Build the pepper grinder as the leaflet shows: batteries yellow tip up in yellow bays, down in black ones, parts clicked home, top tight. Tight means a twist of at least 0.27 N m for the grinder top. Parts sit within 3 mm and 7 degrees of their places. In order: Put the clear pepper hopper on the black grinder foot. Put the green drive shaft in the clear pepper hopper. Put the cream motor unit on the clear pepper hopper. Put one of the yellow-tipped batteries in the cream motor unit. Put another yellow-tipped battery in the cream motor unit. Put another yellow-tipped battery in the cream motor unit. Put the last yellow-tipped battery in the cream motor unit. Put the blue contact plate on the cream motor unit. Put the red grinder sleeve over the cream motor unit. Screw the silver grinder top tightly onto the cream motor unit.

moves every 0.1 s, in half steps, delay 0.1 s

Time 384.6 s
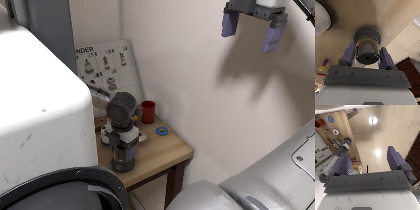C533 R551550390500600500562500421094e571534316 L479661418500600500580500440060e403590436

hold
hold
hold
hold
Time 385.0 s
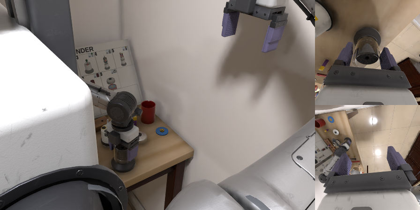C533 R551550390500600500562500421094e571534316 L480661418500600500580500440071e403590436

L500496500
L499474498
L499450498
L495436499
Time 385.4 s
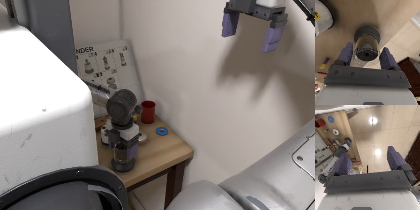C533 R551550390500600500562500421094e571534316 L480655418500600500580500440071e402588437

L486432496500500500461
L466446497
L443468494
L425496491
